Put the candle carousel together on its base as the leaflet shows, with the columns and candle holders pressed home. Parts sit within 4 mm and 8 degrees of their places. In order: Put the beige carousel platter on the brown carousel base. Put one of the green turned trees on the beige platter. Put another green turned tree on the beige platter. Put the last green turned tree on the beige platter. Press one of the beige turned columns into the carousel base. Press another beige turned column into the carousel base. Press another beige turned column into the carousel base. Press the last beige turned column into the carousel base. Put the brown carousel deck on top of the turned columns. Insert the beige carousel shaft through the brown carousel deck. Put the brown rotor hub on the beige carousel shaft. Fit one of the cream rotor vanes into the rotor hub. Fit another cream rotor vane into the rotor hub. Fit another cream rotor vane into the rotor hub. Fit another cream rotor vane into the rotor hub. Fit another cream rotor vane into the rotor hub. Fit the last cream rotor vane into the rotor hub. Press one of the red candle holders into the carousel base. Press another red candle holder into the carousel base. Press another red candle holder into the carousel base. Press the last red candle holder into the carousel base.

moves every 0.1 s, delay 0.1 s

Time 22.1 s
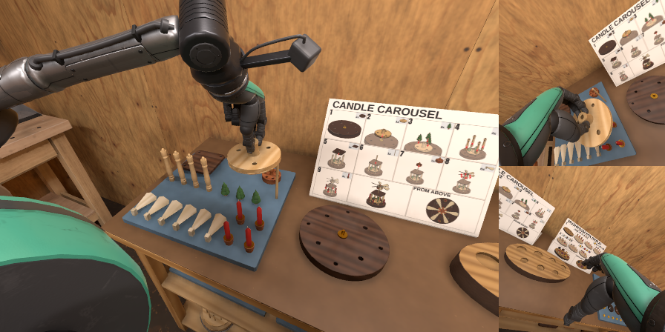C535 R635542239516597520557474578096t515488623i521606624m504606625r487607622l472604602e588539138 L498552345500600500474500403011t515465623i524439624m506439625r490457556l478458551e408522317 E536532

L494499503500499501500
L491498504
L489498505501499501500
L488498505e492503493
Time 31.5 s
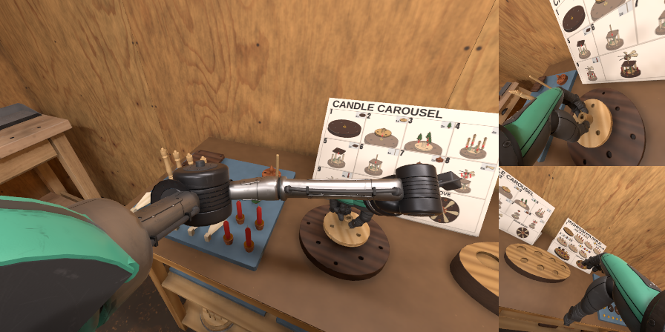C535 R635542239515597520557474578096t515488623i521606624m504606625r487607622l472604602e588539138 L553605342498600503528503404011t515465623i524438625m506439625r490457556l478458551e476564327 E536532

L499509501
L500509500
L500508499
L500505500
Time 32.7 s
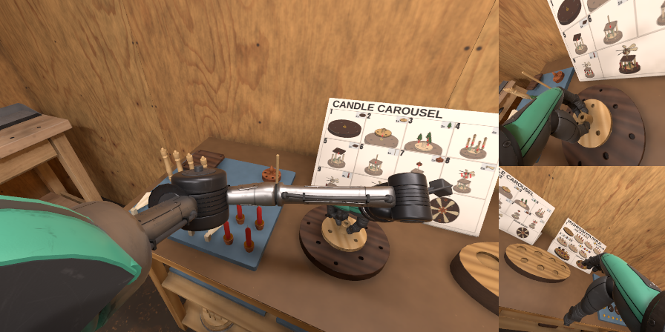C535 R635542239516597520557474578096t515488623i521606624m504606625r487607622l472604602e588539138 L553610342499600502528502404015t515467623i524436625m506438625r490457556l478458551e475566326 E536532

Lt500502500i500497500m500497500
Lt500510501i500491500m500490500r500500503l501502502
Lt500512501i500491500m500490500r500501503l500501503
Lr500502507l501502506
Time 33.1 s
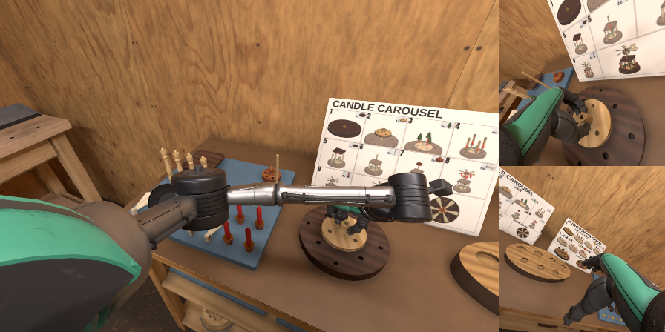C535 R635542239516597520557474578096t515488623i521606624m504606625r487607622l472604602e588539138 L553610342499600502528502404030t515474624i524429625m506429625r490458558l478459553e475566326 E536532

Lm500497500r500501504l500501504
Lr500501503
Lt500501500r500500502l500500502
L500499500t500501500r500500502
L500497500r500500502
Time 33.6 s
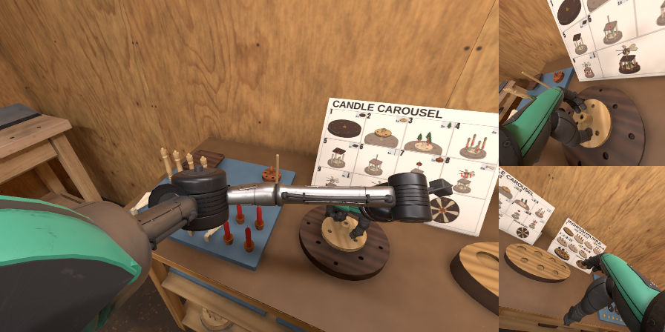C535 R635542239516597520557474578096t515488623i521606624m504606625r487607622l472604602e588539138 L553610342499600502528502404038t515479624i524426625m506426625r490459563l478460558e475566326 E536532

L500492500r500500502l501500501
L500485500r500500502
L495479500500502500500
L487476500500504500500l500501501e486489508
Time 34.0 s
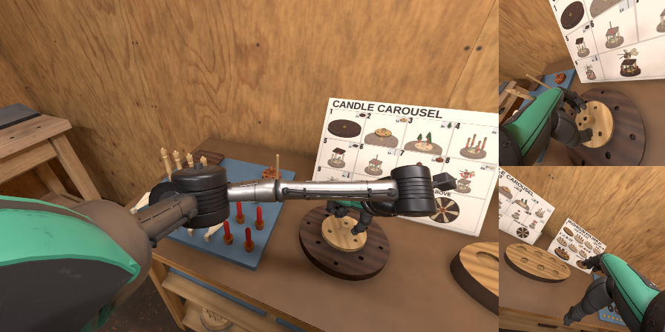C535 R635542239515597520557474578096t515488623i521606624m504606625r487607622l472604602e588539138 L552604342499600502527503404039t515480624i524426625m506426625r490459565l479460559e475564327 E536532

L475475503500508500500e471487512
L462473507499514500500e453486514
L451474514499520500500e435484512
L445478520499524500500e421481504
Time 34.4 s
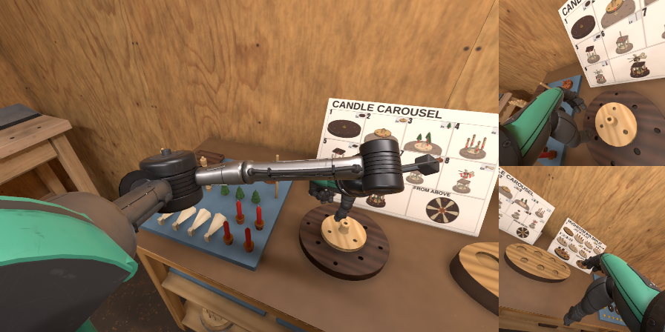C535 R635542238515597520557474578096t515488623i521606624m504606625r487607622l472604602e588539138 L537593345500600502507502400039t515480624i524426625m506426625r490459566l478461560e455558332 E536532

L443486525499526500500e414478493
L443494530499528501500e413474481
L446505534499528501500
L451515537499527500500
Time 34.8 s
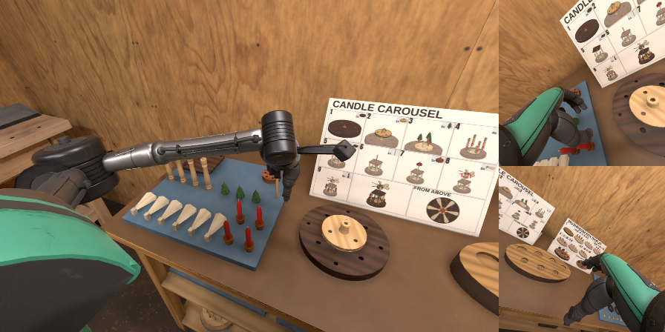C535 R635542239516597521557474578096t515488623i521606624m504606625r487607622l472604602e588539138 L513591358499600501467500406039t515480624i524426625m506426625r490459566l478461560e419548325 E536532

L460525538499524500500
L470531536500519499500
L481531530500514499500
L489526522500509500500
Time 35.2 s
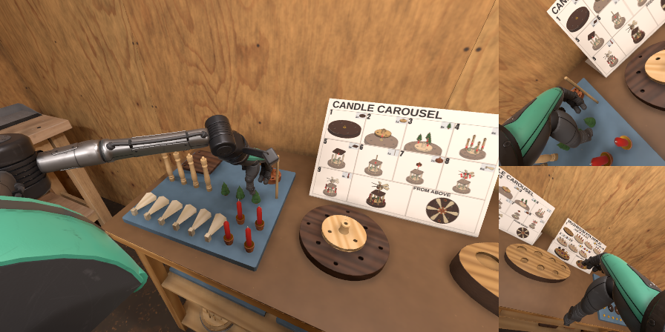C535 R635542239516597520557474578096t515488623i521606624m504606625r487607622l472604602e588539138 L499602372500600500440500420039t515480624i524426625m506426625r490459566l478461560e407543317 E536532

L495517512500504500500
L499508505
L500502501
L500500500500500500500
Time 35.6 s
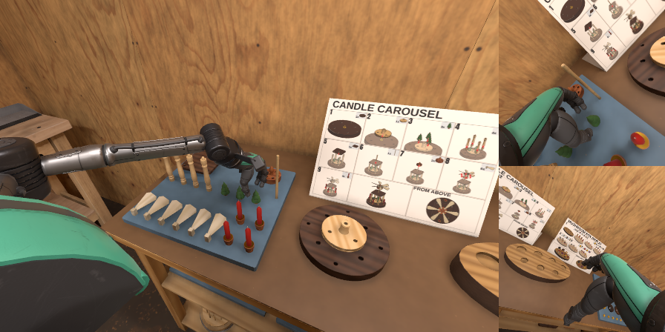C535 R635542239516597520557474578096t515488623i521606624m504606625r487607622l472604602e588539138 L498607376500600500437500422039t515480624i524426625m506426625r490459566l478461560e408544318 E536532

hold
hold
L502506499
L504514497
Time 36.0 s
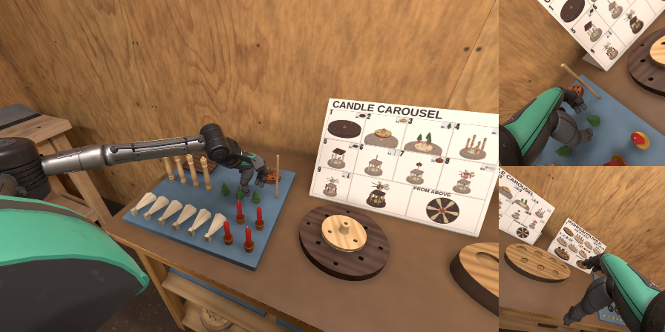C535 R635542239516597520557474578096t515488623i521606624m504606625r487607622l472604602e588539138 L498608375500600500437500422039t515480624i524426625m506426625r490459566l478461560e408545318 E536532

L503519498
L501519499
L500515500
L500509500
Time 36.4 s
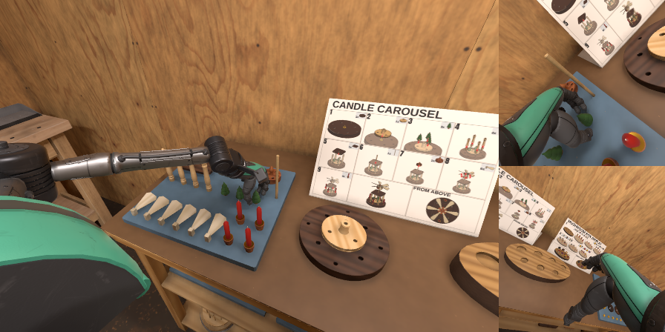C535 R635542239516597520557474578096t515488623i521606624m504606625r487607622l472604602e588539138 L499616375500600500437500422039t515480624i524426625m506426625r490459566l478461560e409547319 E536532

L500504500
hold
hold
L500501499t500497500i500503500m500502500
Lt500492500i500509500m500508500
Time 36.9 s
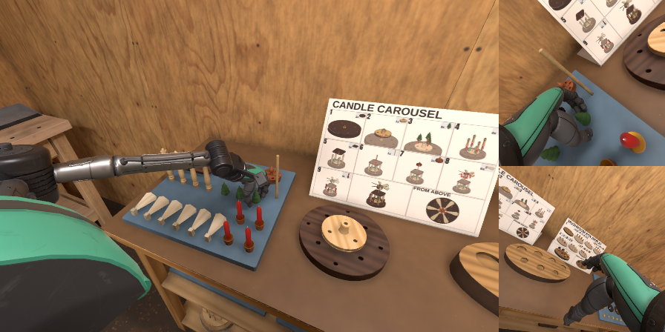C535 R635542239516597520557474578096t515488623i521606624m504606625r487607622l472604602e588539138 L499617375500600500437500422038t515480624i524427625m506426625r490459566l478461560e410548319 E536532

Lt500488500i500512500m500511500
Lt500493500i500505500m500508500
Lt500496499i500502499m500501499l500499499
Lt501493497i499503498m500501498r500500497l501499498
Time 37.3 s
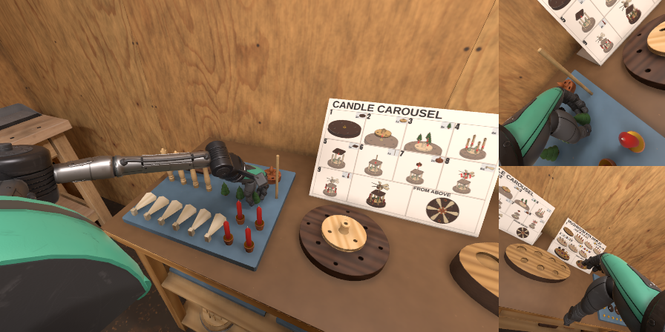C535 R635542239516597520557474578096t515488623i521606624m504606625r487607622l472604602e588539138 L499617375500600500437500422022t515472625i524435626m506434625r490459566l478461559e409548319 E536532

Lt501490497i499504498m500503498l501499497
Lr500500497
Lt501491498i499506499m500505499r500500497l501500498
Lr500500497l500500498
Lt501490498l500500498
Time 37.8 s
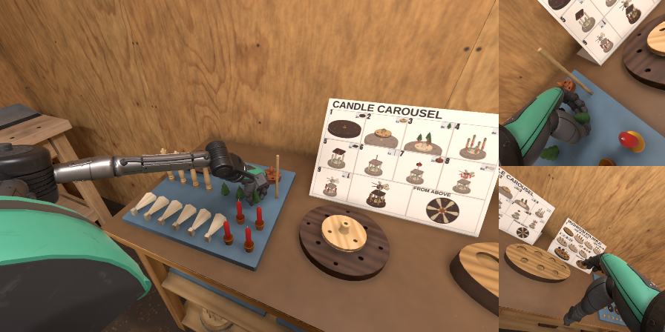C535 R635542239516597520557474578096t515488623i521606624m504606625r487607622l472604602e588539138 L499617375500600500437500422020t515470624i523435625m506434625r490459562l479460556e410548319 E536532

Lt501489497i499506498m500505498r500500497l500500498
Lt501488497i499507498m500506498l500499498
Lr500499497l500499498
Ll500499498
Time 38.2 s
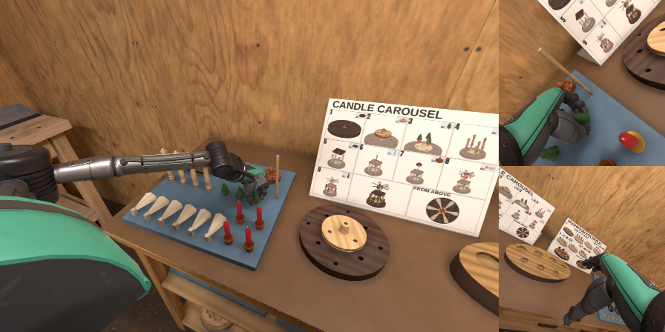C535 R635542239516597520557474578096t515488623i521606624m504606625r487607622l472604602e588539138 L499617375500600500437500422020t515470624i523436625m506435624r490459558l478459553e409548319 E536532

L499499500
Lt501487496r500499498l500499498
hold
hold
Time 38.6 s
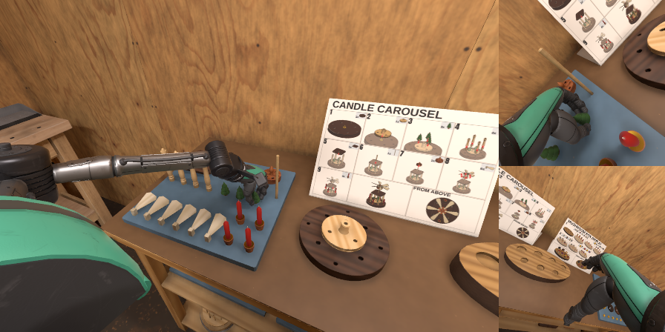C535 R635542239516597520557474578096t515488623i521606624m504606625r487607622l472604602e588539138 L499617375500600500437500422020t515470624i523436625m506435625r490458556l478458551e409548319 E536532

L500491499
L501482496
L506473487
L512469477
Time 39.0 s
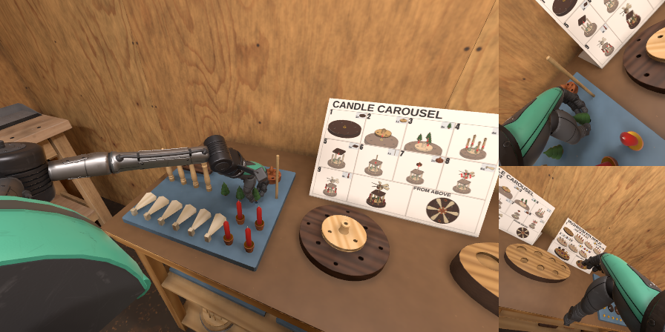C535 R635542239516597520557474578096t515488623i521606624m504606625r487607622l472604602e588539138 L500610372500600500437500422020t515470624i523436625m506434625r490458556l478458551e408546318 E536532

L523468469
L533470465500500500500
L543476464e525510517
L549484465e538514522
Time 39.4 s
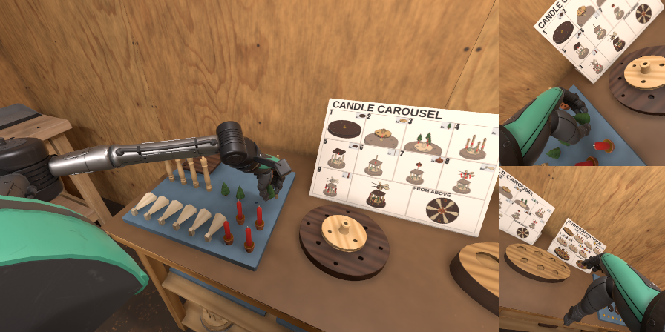C535 R635542239516597520557474578096t515488623i521606624m504606625r487607622l472604602e588539139 L513597358500600500437500422020t515470624i523436625m506434625r490458556l478458551e414547322 E536532

L553492467
L555498469
L556505471
L555510473501500500500
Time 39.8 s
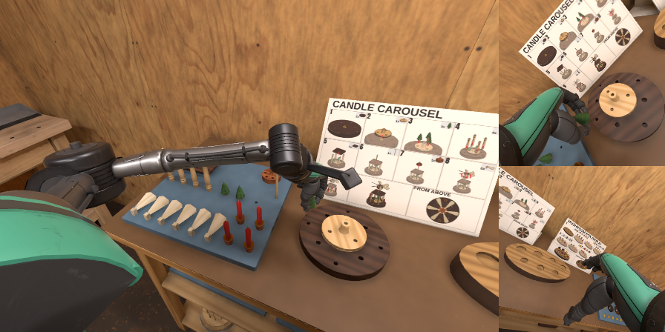C535 R635542239516597520557474578096t515488623i521606624m504606625r487607622l472604602e588539138 L537596344500600500437500422020t515470624i523436625m506435625r490458556l478458551e436556330 E536532

L550514477e552516504
L542518481t500488496r499499500e543512500
L528519488
L515518494
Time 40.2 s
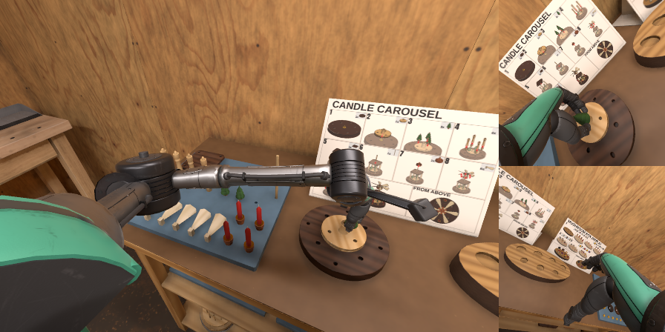C535 R635542239516597520557474578096t515488623i521606624m504606625r487607622l472604602e588539139 L555603336499600501437500422020t515470624i523436625m506434625r490457556l478458551e455562331 E536532

L506510498
L501503499
hold
hold
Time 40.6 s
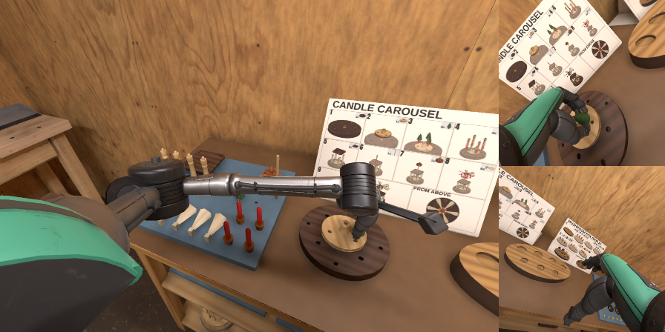C535 R635542239516597520557474578096t515488623i521606624m504606625r487607622l472604602e588539138 L557606335500600501437501422020t514470624i523436625m506434625r490457556l478458551e456564330 E536532

L501505500498500503500
L501509500496500506500
L501509500496500505500
L500507500
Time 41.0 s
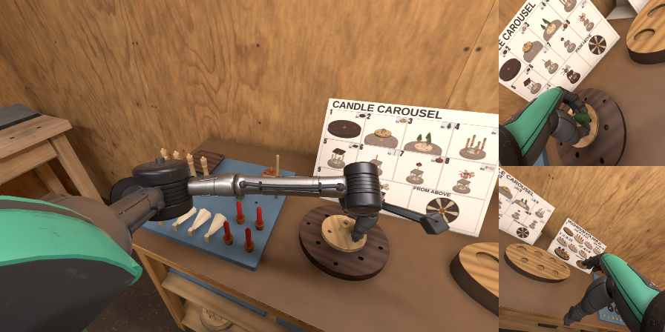C535 R635542239516597520557474578096t515488623i521606624m504606625r487607622l472604602e588539138 L557609335494600497437494422020t514470623i523436625m506434625r490457556l478458551e459564330 E536532

L500506500
L499506500
hold
hold
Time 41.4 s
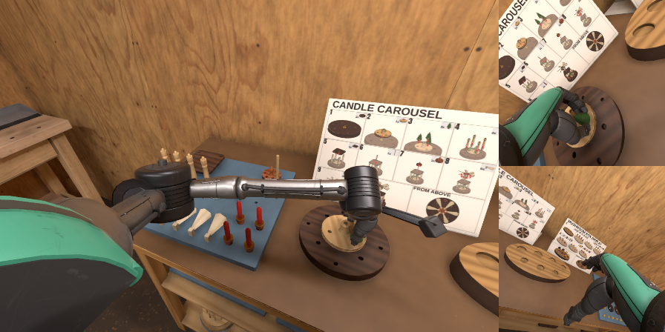C535 R635542239516597520557474578096t515488623i521606624m504606625r487607622l472604602e588539138 L557611335494600496437493422020t514470623i523436625m506434625r490457556l478458551e459565330 E536532

L500500500
hold
Lt501491498i500505499m500505499
Lt500497500i500502500m500502500
Lt500501500i500499500m500499500
Lt500501500i499498500
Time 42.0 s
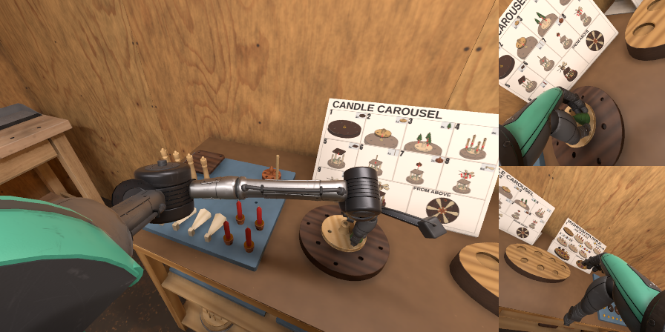C535 R635542239516597520557474578096t515488623i521606624m504606625r487607622l472604602e588539138 L557611335494600496437493422021t514471624i524436625m506434625r490457556l478458551e459565330 E536532

Lt500501500i500498500m500498500
Lt500502500i500497500m500497500
Lt500506500i500494500m500494500r500501501l500501501
Lt501507500i500494500m500494500r500501502
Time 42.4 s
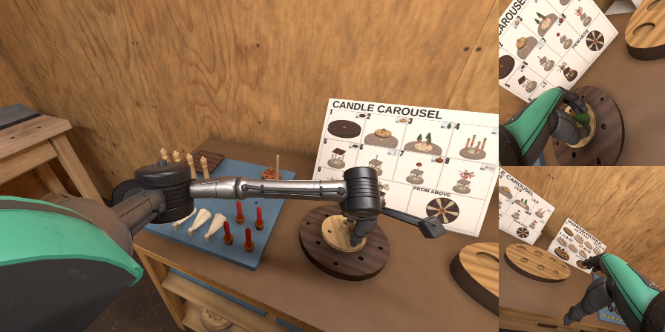C535 R635542239516597520557474578096t515488623i521606624m504606625r487607622l472604602e588539138 L557611335494600496437493422026t514473624i524433625m506431625r490457556l478458551e459565330 E536532

Li500495500m500496500r500502506l500501504
Lt501503500r500501504l501503505
Lr501502504l501501506
L500498500t500501500i500499500r501502503
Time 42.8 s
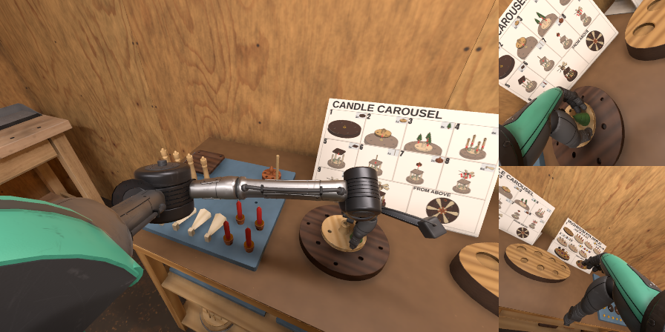C535 R635542239516597520557474578096t515488623i521606624m504606625r487607622l472604602e588539138 L557611335494600496437493422037t515479624i524427625m506426625r490459561l478461555e459565330 E536532

L500495500r500501503l500499503
L500488500
L499481500r500500502
L497473501501501500500r500500502
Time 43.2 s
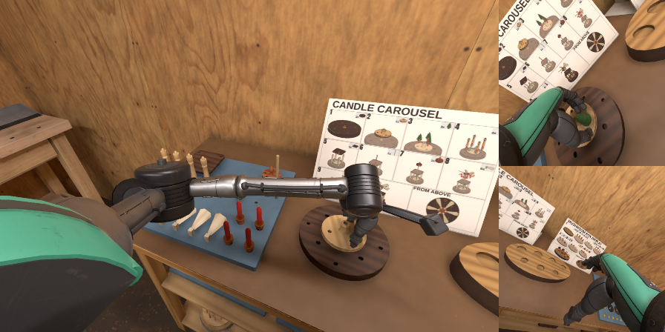C535 R635542239516597520557474578096t515488623i521606624m504606625r487607622l472604602e588539138 L557608335494600496437493422038t515480624i524426625m506426625r490461564l478460559e459564330 E536532

L492468503500503500500l501501501
L480468508500505500500r500499501e479483507
L466471514500506500500e463482505
L455477520500509499500e448483500
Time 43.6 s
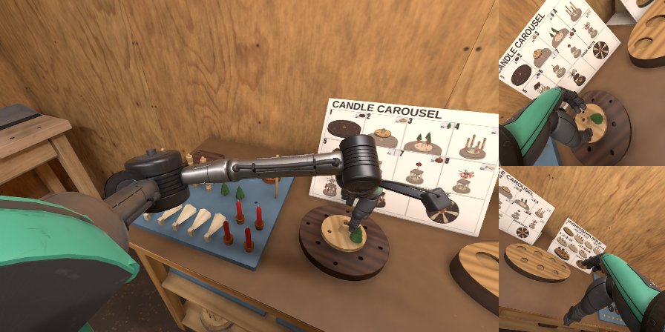C535 R635542239515597520557474578096t515488623i521606624m504606625r487607622l472604602e588539138 L550595337494600498433494426038t515480624i524426625m506426625r490460566l479461560e450557332 E536532

L449481523500511499500
L445488525500512499500
L445492527500513499500
L446497528500514499500
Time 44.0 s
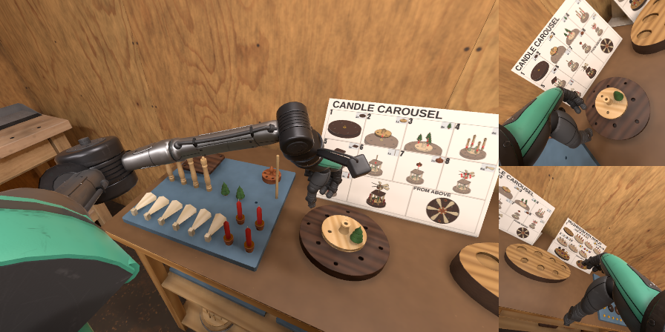C535 R635542239515597521557474578096t515488623i521606624m504606625r487607622l472604602e588539138 L529588348496600499422496438038t515480624i524426625m506426625r490460566l479461560e424549327 E536532

L447501529500514499500
L448507531500513499500
L450512533500513498500
L454517534500512498500
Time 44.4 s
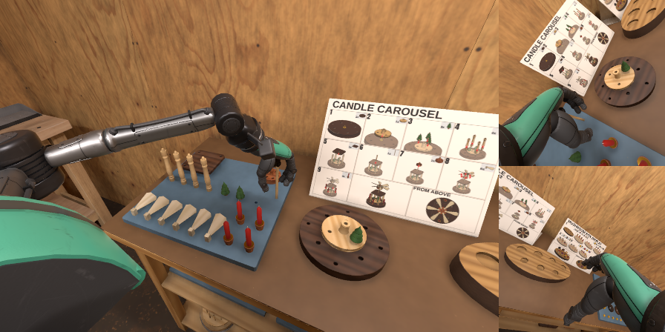C535 R635542239515597521557474578096t515488623i521606624m504606625r487607622l472604602e588539139 L506590361498600500411498455038t515480624i524426625m506426625r490460566l479461560e406541317 E536532

L458523534500511499500
L468528532500509499500
L477529528500507499500
L487525520500505500500
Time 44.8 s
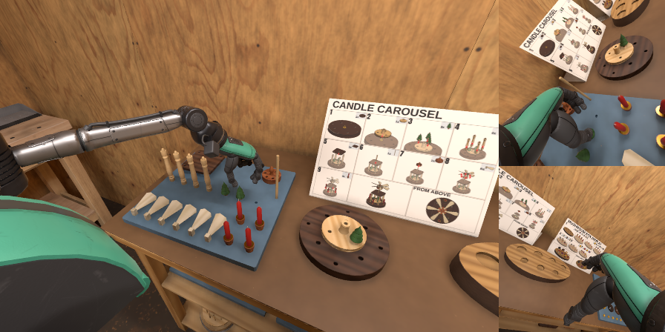C535 R635542239516597521557474578096t515488623i521606624m504606625r487607622l472604602e588539138 L490600375500600500405500468038t515480624i524426625m506426625r490460566l479461560e404541315 E536532

L494518514500503501500
L497509507
L499503501501501500500
L500500499
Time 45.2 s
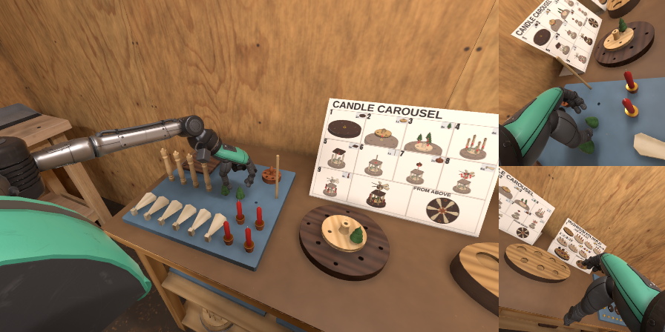C535 R635542239516597520557474578096t515488623i521606624m504606625r487607622l472604602e588539138 L487607380500600500404500472038t515480624i524426625m506426625r490460566l479461560e406544316 E536532

L500499499500500500500
L500499500
L500501501
L501507501
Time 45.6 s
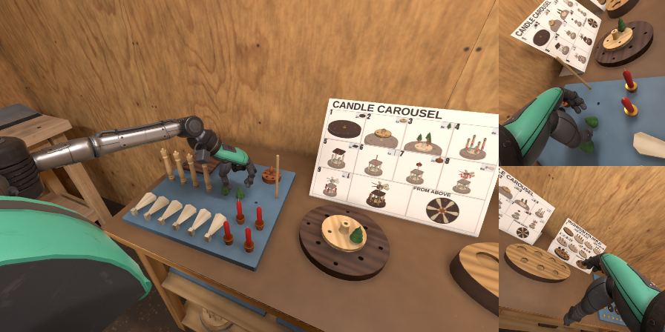C535 R635542239516597520557474578096t515488623i521606624m504606625r487607622l472604602e588539138 L487607380500600500404500473038t515480624i524426625m506426625r490460566l479461560e406544316 E536532

L501513500
L500518500
L499519500
L500515500
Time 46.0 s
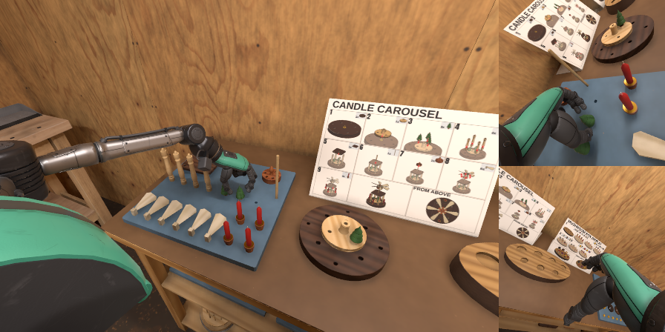C535 R635542239516597520557474578096t515488623i521606624m504606625r487607622l472604602e588539138 L487614380500600500404500473038t515480624i524426625m506426625r490460566l479461560e407546317 E536532

L500510500
hold
L500501500
hold
